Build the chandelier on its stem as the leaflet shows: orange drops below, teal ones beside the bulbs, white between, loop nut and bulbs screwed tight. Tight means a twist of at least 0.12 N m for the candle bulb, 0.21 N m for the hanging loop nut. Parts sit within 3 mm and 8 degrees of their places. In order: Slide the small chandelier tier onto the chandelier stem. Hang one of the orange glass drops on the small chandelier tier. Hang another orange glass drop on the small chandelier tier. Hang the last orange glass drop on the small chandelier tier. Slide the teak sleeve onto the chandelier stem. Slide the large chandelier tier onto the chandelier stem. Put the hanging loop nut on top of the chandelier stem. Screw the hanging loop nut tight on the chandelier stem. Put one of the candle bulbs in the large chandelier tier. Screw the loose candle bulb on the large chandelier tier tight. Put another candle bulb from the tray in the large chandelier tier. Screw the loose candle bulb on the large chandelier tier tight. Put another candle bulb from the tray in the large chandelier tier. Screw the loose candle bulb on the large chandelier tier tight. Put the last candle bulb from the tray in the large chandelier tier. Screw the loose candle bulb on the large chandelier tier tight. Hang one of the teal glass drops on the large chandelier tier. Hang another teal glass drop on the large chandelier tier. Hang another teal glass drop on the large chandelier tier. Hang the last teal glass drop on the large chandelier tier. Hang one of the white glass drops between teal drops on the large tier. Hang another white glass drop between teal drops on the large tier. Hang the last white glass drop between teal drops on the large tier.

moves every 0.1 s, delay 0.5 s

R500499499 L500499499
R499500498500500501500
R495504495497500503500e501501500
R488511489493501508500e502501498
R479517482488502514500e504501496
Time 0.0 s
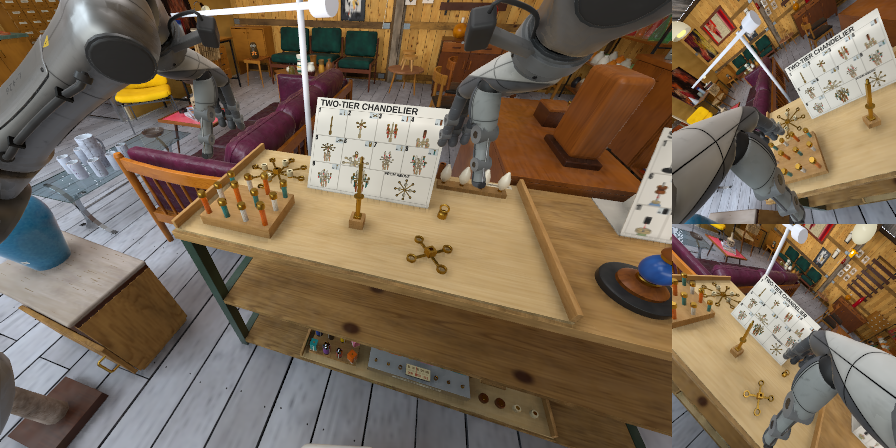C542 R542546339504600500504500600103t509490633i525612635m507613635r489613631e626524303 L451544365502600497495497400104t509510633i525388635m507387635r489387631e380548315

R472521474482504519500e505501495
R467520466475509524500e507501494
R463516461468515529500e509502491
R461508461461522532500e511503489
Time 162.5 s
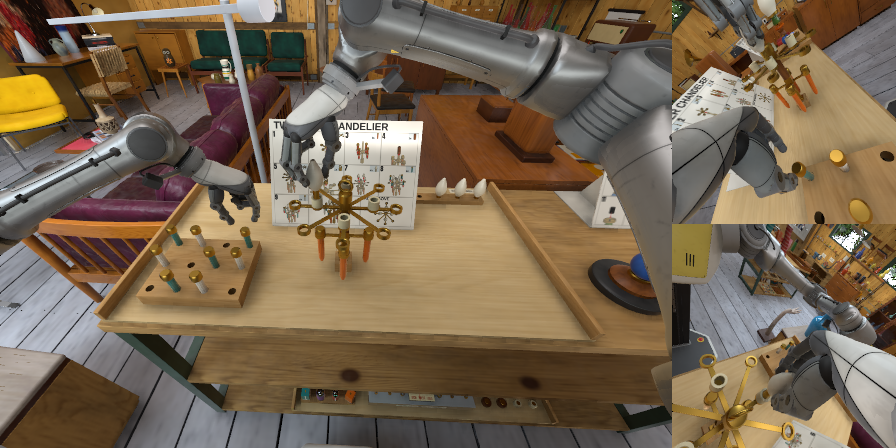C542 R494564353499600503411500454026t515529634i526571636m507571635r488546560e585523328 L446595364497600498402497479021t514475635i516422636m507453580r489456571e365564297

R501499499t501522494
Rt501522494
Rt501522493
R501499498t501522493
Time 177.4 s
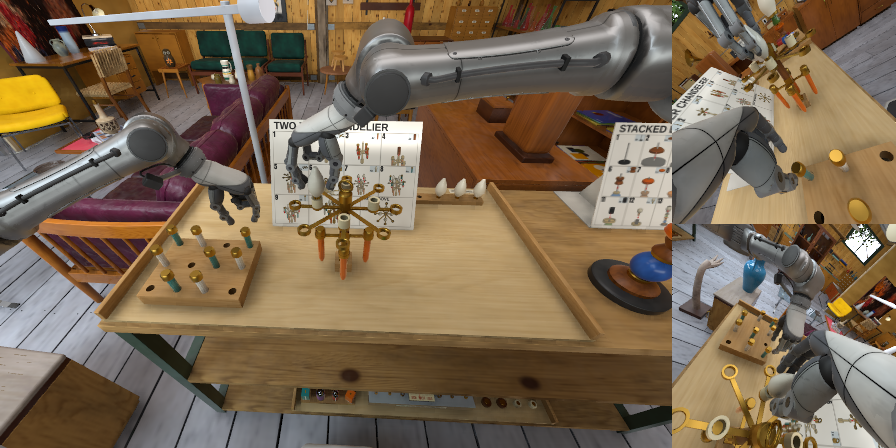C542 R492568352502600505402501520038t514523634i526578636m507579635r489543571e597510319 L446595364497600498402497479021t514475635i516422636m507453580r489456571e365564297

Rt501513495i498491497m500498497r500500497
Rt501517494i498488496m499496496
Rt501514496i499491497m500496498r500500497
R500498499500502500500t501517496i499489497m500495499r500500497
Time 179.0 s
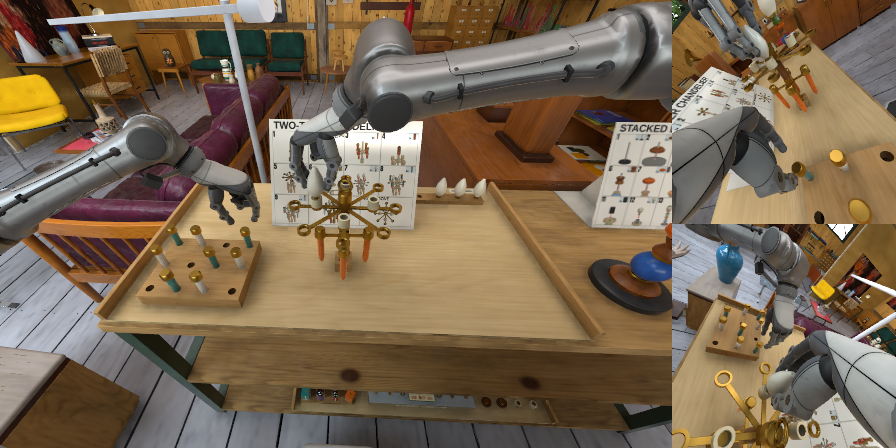C542 R489569353503600502422501562025t515530634i526572636m507569634r489545561e596505317 L446595364498600498402497479021t514475635i516422636m507453580r489456571e365564297

R500497499501539499500t502529490e459485501
R500497499501529499500t502529490
R501497499501523499500t502529489
R501497499501522499500t502529489
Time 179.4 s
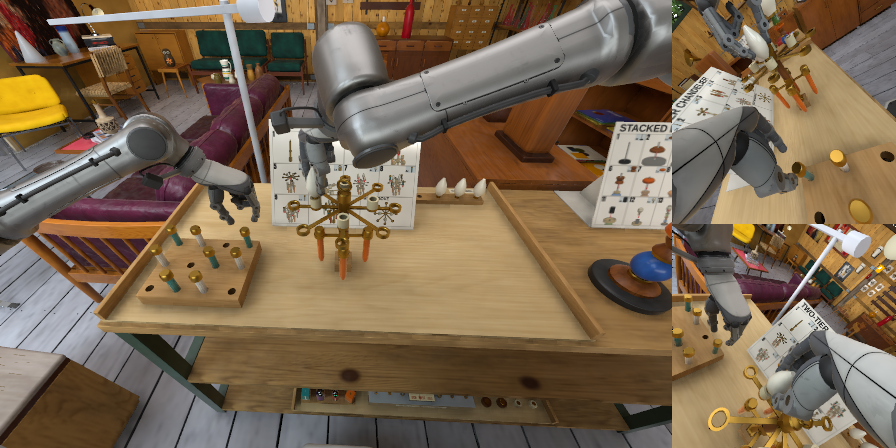C542 R487569354504600500473501596025t515530634i526573636m507569634r489547560e588500318 L446595364497600498402497479021t514475635i516422636m507453580r489456571e365564297

R501498499501522499500t502529489
R500498499501522500500t501529490
R500497499501522500500t501529490
R501497500500522499500t501529490e476497498
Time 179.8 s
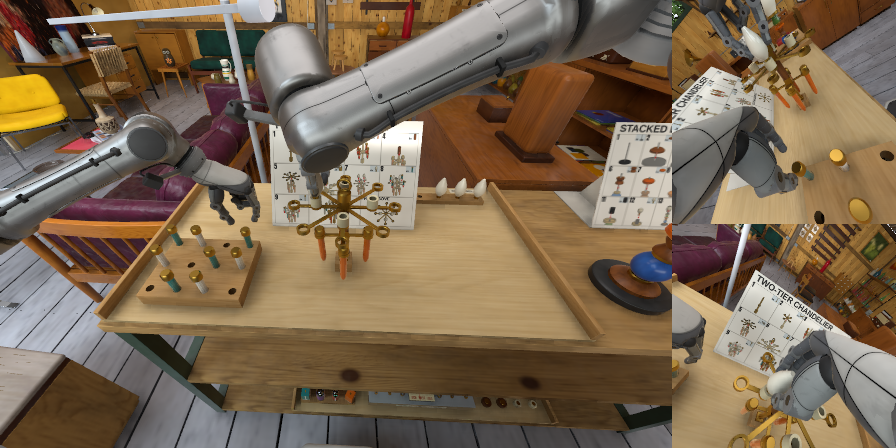C542 R486569357503600499529500596025t515530634i526573636m507569634r489547560e571493318 L446595364497600498402497479021t514475635i516422636m507453580r489456571e366564297

R501498500500522499500t501529490
R500498499501521500500t501529490m500491497
R500498499501514500500t501529490
R501498500t501529489
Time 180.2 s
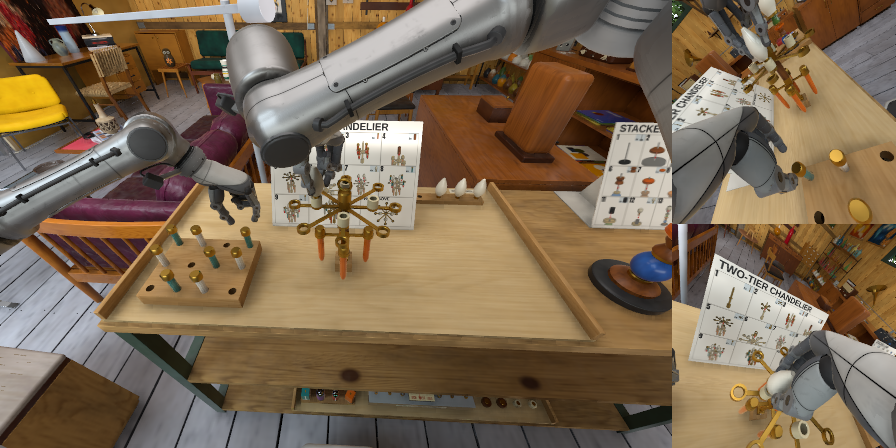C542 R486569359503600498555500584025t515530634i526573636m507569634r489547560e564492318 L446595364497600498402497479021t514475635i516422636m507453580r489456571e366564297

Rt501529490
Rt501529490
Rt501529490
Rt501529490
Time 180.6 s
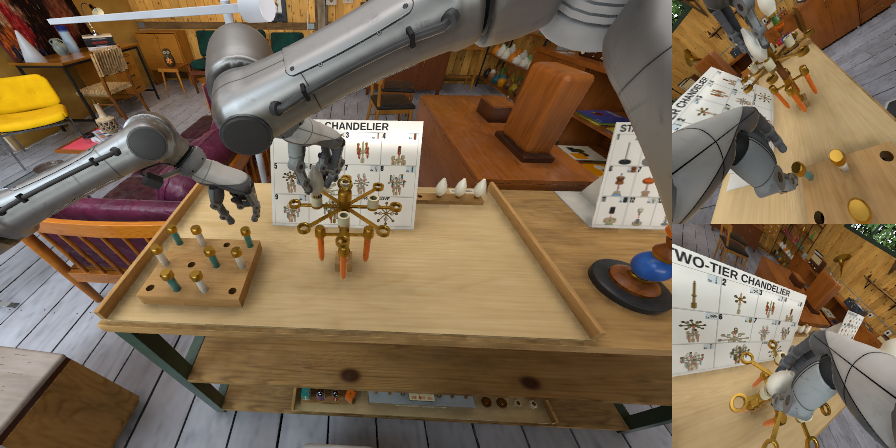C542 R487569360502600497577500564024t515530634i526572636m507569634r489547560e555491317 L446595364497600498402497479021t514475635i516422636m507453580r489456571e366564297

Rt501529490
Rt501529490m500492497
Rt501529490
Rt501529490
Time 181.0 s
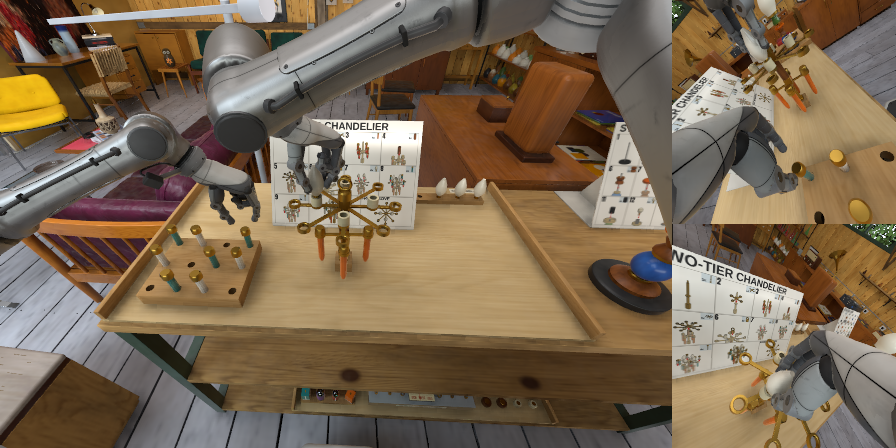C542 R487569360503600497578500563024t515530634i526572636m507568634r489547560e554491317 L446595364497600498402497479021t514475635i516422636m507453580r489456571e366564297

Rt501529490
Rt501529489
Rt501529489
R501498500500501500500t501529490
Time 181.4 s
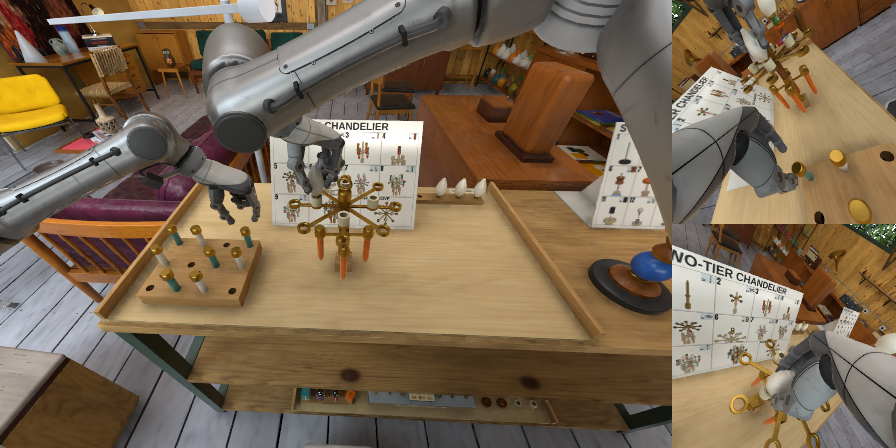C542 R487569360503600497578500563024t515530634i526572636m507568634r489547560e554491317 L446595364497600498402497479021t514475635i516422636m507453580r489456571e366564297

R501498500500510500500t500529490e488498498
R501498500501519500500t500529490e476490491
R501498499501524499500t500529489e468486486
R501498500501525499500t500529489m499493497e466488485
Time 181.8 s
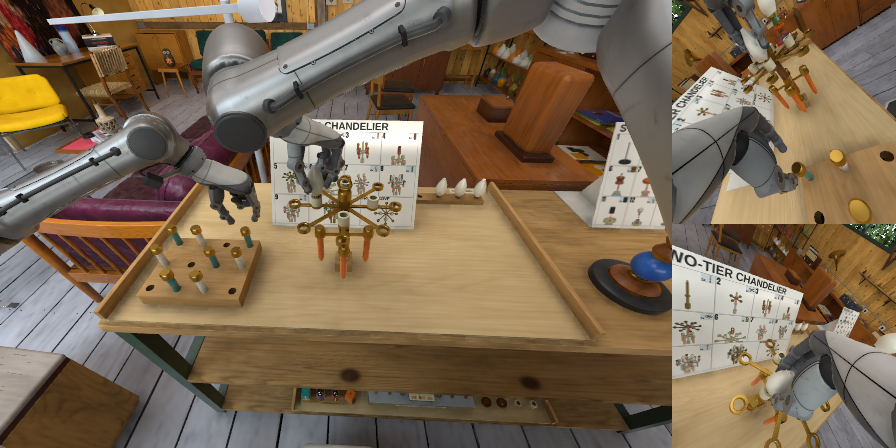C542 R487569360503600497578500562024t515530634i526572636m507568634r489547560e554491317 L446595364497600498402497479021t514475635i516422636m507453580r489456571e366564297

R501498500500517500500t500529490e476493490
Rt500529490
Rt500529490
Rt500529490
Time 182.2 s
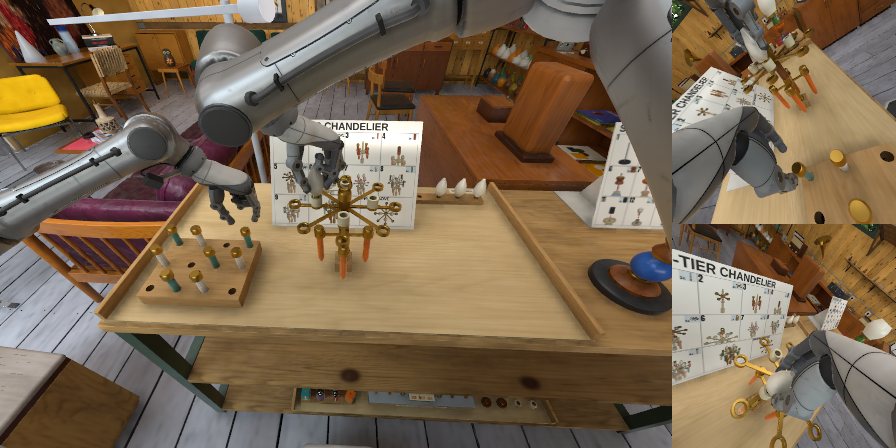C542 R487569361502600497588500548024t515530634i526572636m507568634r489547560e549489316 L446595364497600498402497479021t514475635i516422636m507453580r489456571e366565297

Rt500529490
Rt500529490
Rt500529489i497481493
Rt500529489
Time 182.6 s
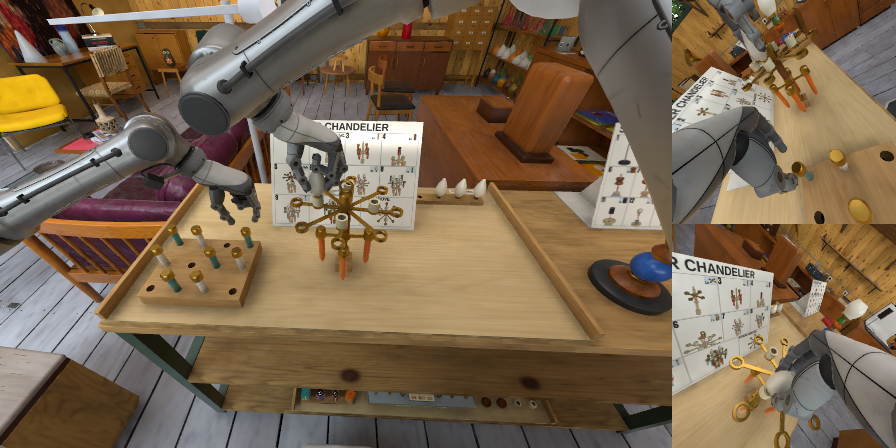C542 R488569362502600496595500531024t515530634i527572636m507569634r489547560e541486311 L446595364497600498402497479021t514475635i516422636m507453580r489456571e366565297

Rt500523492i497484495m500494498
R501499499501499500500t500509498i498494499m500498499
R501499499501497500500t500499500i499500500m500501500
R501499499500497500500i499501500
Rt500499500m500501500
Ri500501500m500501500
Rt500498500i500502500m500503500
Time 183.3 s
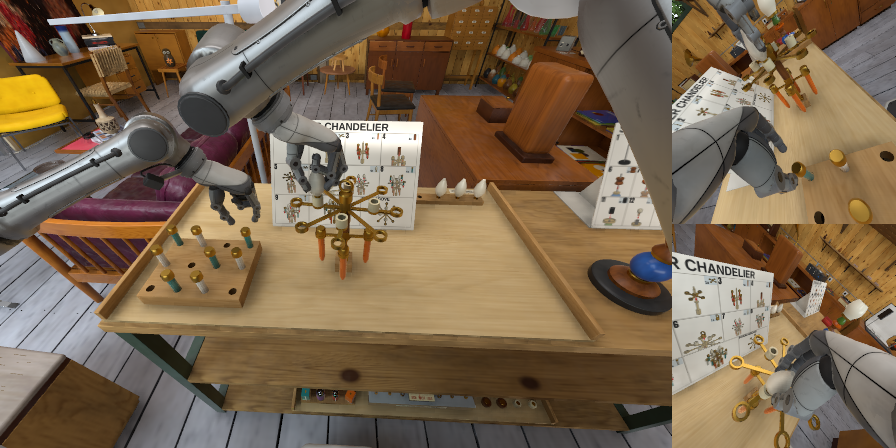C542 R488569362502600496595499532024t515530634i527573636m507569634r489547560e541485311 L446595364498600498402497479021t514475635i516422636m507453580r489456571e366565297

Rt499494500i500505499m500508500r500499503
Rt499491500i499507499m500514500r500499505
Rm500515501r500499506
Ri499502500m500514501r500499506
Rt500499500m499511501r500498505
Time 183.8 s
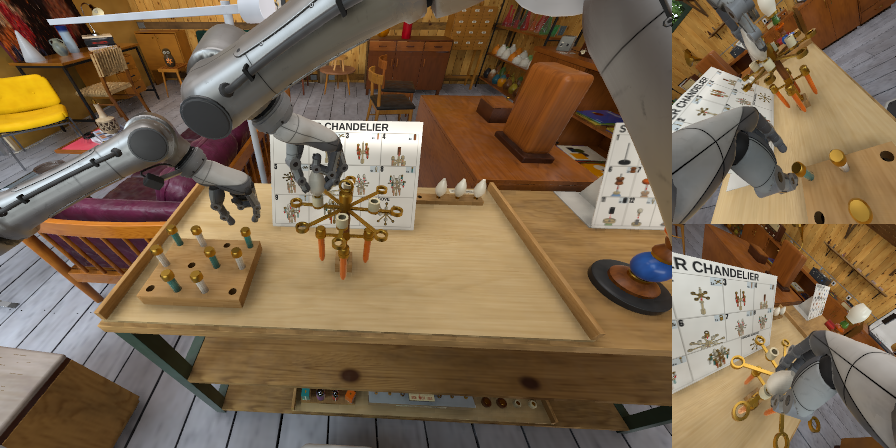C542 R488569362502600496594499535028t515528634i527575636m507570635r489547560e541485311 L446595364497600498402497479021t514475635i516422636m507453580r489456571e366565297

Rm500502500r500498504
Rm500497500
Rm500495500
Rm500496500
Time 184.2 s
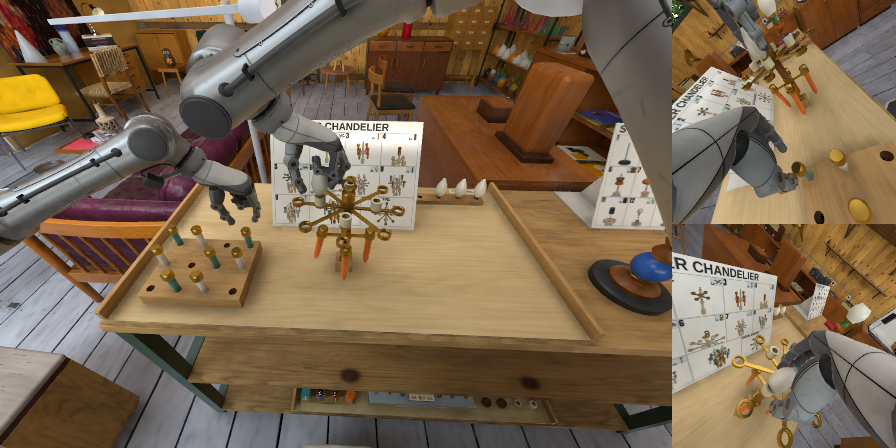C542 R488569362502600496594499535044t514520634i526582635m507579634r489546565e541485311 L446595364498600498402497479021t514475635i516422636m507453580r489456571e366565297

R501499499m499497500
R501497499m499497500
R501484499m500498501
R502467499m500499501
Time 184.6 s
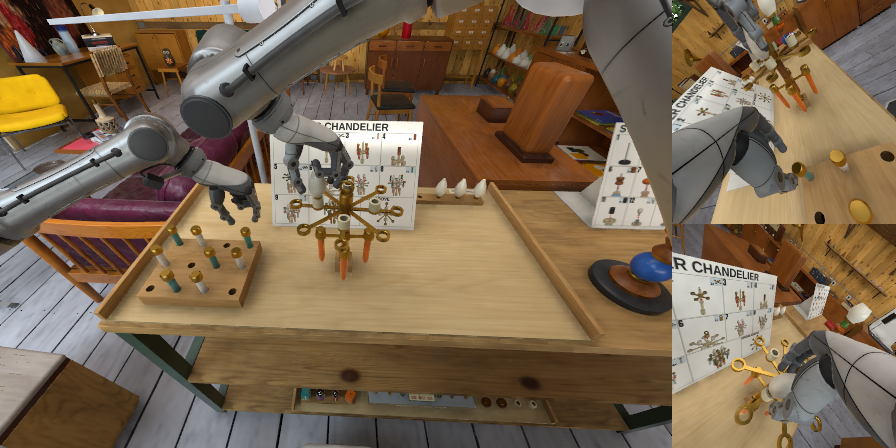C542 R488569362502600496594499535048t513519634i526582635m507586635r489543571e541485311 L446595364497600498402497479021t514475635i516422636m507453580r489456571e366565297

R503455501501495501500
R506453503500489501500
R516466506500484500500m500501499
R528482510500482500500
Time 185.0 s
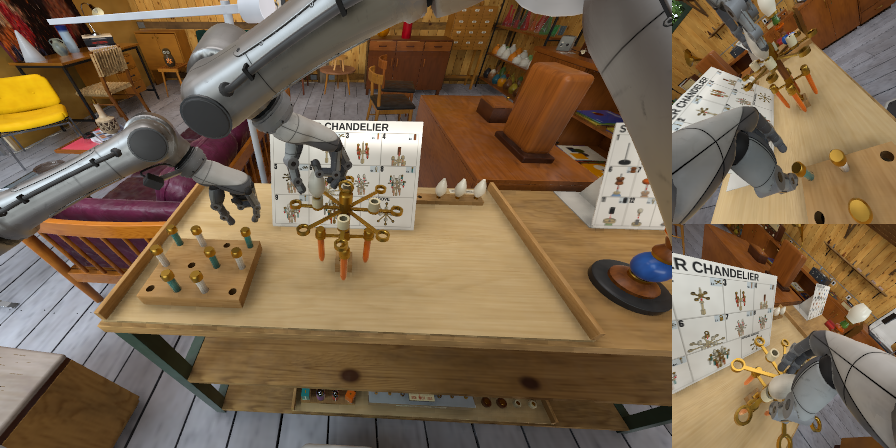C542 R488568362502600496594499535046t513519634i526582635m506582635r489543571e541484310 L446595364497600498402497479021t514475635i516422636m507453580r489456571e366565297

R538502515500481500500e545501502
R545516518500481500500e550507505
R549522519500482500500e554513506
R549523519500482500500e555517505
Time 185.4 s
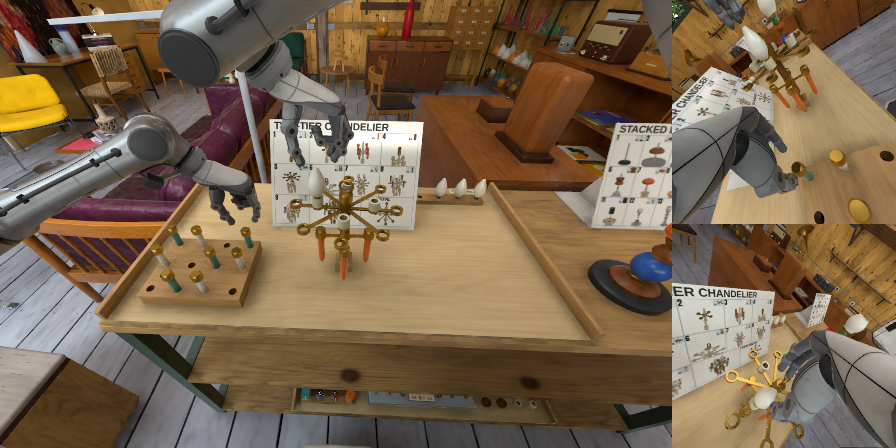C542 R489552362502600497591500542046t513519634i526582635m507581636r489543571e546479307 L446595364498600498402497479021t514475635i516422636m507453580r489456571e366565297

R549524519501482500500e554520503
R549524519501482501500e553522501
R549523520500482501500e552524498
R549522520500482501500e550526495
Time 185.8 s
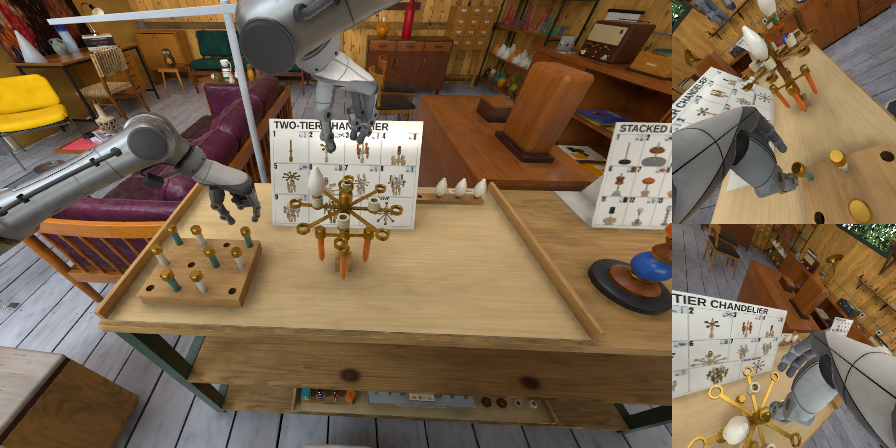C542 R505552369503600497573500568046t513519634i526582635m507582635r489543571e571479307 L446595364498600498402497479021t514475635i516422636m507453580r489456571e366565297

R549523520501482500500e547527493
R548524520501482500500e543527492
R547525522500482501500e538528492
R547525524500482501500e533528492
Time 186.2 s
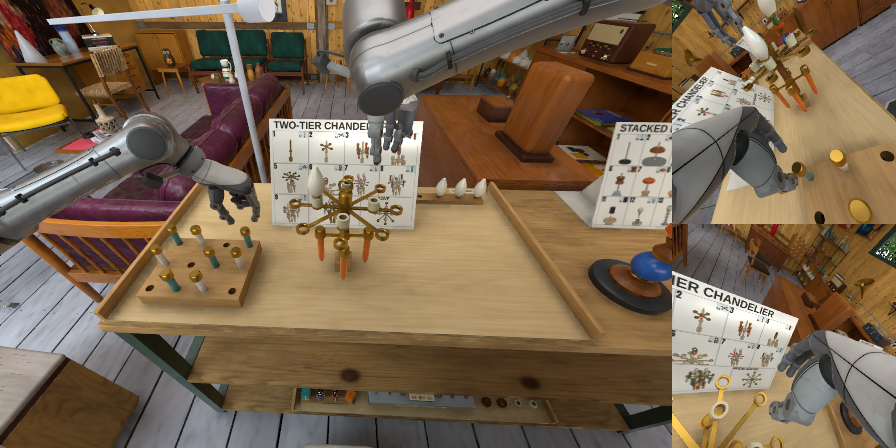C542 R522561375504600498555499584046t513519634i526582635m507582635r489543571e588485307 L446595364498600498402497479021t514475635i516422636m507453580r489456571e365564297

R545525529501482501500e525527496
R542523533501481501500e517525501
R537522536501481501500e507523508
R532521538501482501500
